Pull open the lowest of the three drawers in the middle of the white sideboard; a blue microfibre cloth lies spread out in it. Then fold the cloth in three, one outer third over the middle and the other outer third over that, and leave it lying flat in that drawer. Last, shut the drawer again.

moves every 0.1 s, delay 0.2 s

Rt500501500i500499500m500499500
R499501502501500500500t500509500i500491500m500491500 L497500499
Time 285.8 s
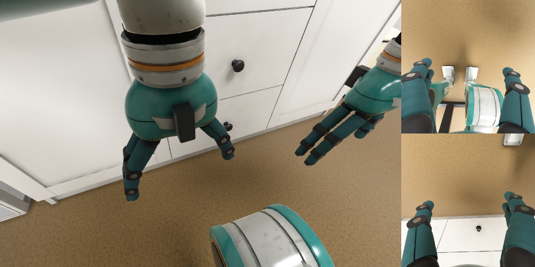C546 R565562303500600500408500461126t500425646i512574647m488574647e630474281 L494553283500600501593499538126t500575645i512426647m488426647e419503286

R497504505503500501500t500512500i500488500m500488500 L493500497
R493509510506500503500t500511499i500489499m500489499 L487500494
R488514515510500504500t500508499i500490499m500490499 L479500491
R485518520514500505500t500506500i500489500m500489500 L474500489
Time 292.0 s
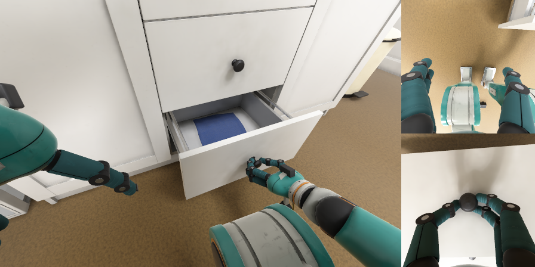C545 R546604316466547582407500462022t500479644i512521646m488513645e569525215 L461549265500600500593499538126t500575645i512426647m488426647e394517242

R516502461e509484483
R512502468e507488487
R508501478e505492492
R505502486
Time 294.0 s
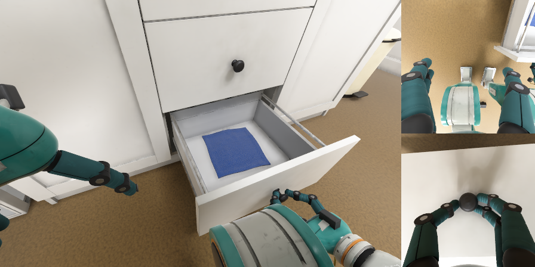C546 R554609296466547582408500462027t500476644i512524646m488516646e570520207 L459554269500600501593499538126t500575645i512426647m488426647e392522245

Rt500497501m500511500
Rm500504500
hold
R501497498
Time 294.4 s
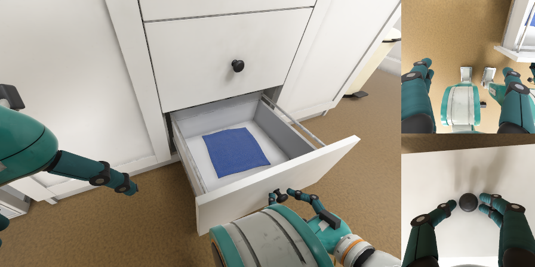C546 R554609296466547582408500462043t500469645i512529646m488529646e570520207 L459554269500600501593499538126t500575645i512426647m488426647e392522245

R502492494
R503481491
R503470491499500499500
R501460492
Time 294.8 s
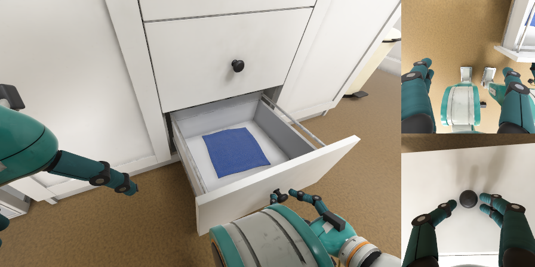C546 R554607294466547582408500462042t500470645i512529646m488530646e571518206 L459554269500600501593499538126t500575645i512426647m488426647e392522245

R498452494499499500500
R496449496499499500500
R494449499499500500500
R487454510496501499500
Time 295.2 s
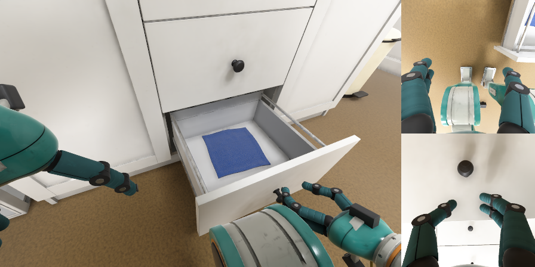C546 R554588291467549580408500462042t500470645i512529646m488530646e576506197 L459554269500600501593499538126t500575645i512426647m488426647e392522245

R480461522492501497500
R475474532489502496500e551510537
R472488538487503496500e540534552
R469497541485502495500e524551564
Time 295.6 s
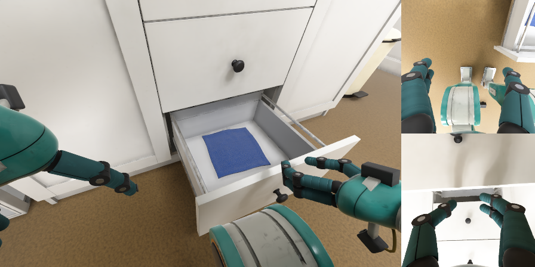C546 R548570297470557576407500463042t500470645i512529646m488530646e591494196 L459554269500600501593499538126t500575645i512426647m488426647e392522245

R470499543484502495500
R470499543484503495500
R470499543485503494500
R470501543484503494500
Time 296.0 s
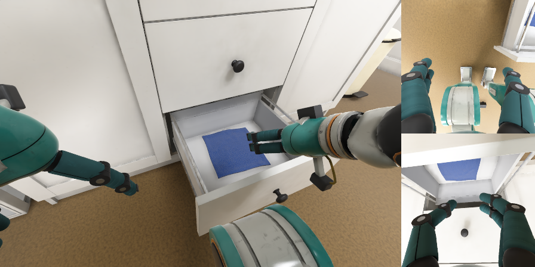C546 R535569315477574563406498467042t500470645i512529646m488530646e602513222 L459554269500600501593499538126t500575645i512426647m488426647e392522245

R470504543483503494500
R472514539483502494500e452529568
R475526534484502495500e456518555
R481538525485501496500e466510539
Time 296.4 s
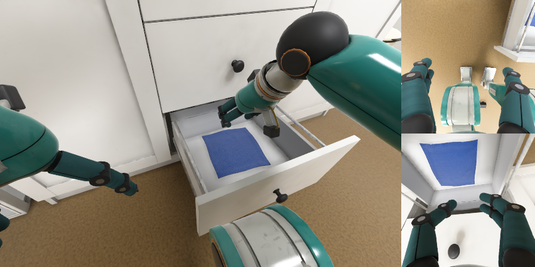C546 R522571333486588545404500471042t500470645i512529646m488530646e587535255 L459554269500600501593499538126t500575645i512426647m488426647e392522245

R489545516487500496500
R493549510488500496500
R494551508488500497500
R494550507489500498500
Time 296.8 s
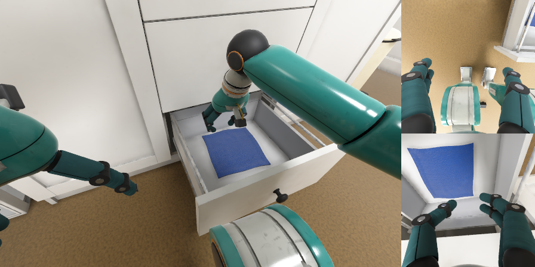C546 R515586341492596527404500472042t500470645i512529646m488530646e572540273 L459554269500600501593499538126t500575645i512426647m488426647e392522245

R494549507490500497500
R495544508491500497500
R496538508492501498500
R497529507494500499500
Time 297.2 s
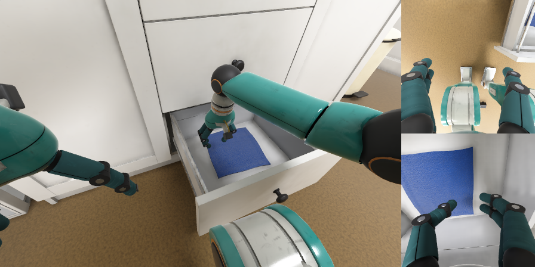C546 R512610345498600509404500472042t500470645i512529646m488530646e563540283 L459554269500600501593499538126t500575645i512426647m488426647e392522245

R498518505496500499500
R499509503
hold
R500500500500500500500
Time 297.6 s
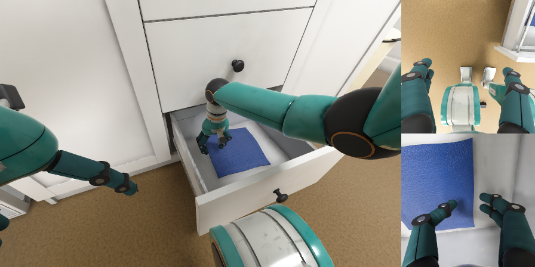C546 R511621347500600501404500472042t500470645i512529646m488530646e554538291 L459554269500600501593499538126t500575645i512426647m488426647e392522245

R501500500
Rt500502500i500499500
R500502500t500510500i500491500m500491500
R499504500500499500500t500510500i500489500m500489500
R498504501t500505500i500496500
